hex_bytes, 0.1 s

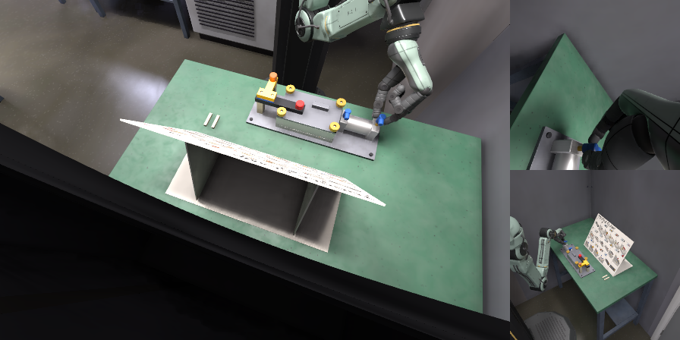R 314 500 364, -35 85 -40, 72 -3 -69, 2, tips 21 40 148, 22 69 150, 8 54 76, -13 51 68. Base. Camera 1405, -1 92 40, 100 1 0

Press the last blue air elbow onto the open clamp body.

805804808800800800FFF800800800800800800800800800800800800800800800
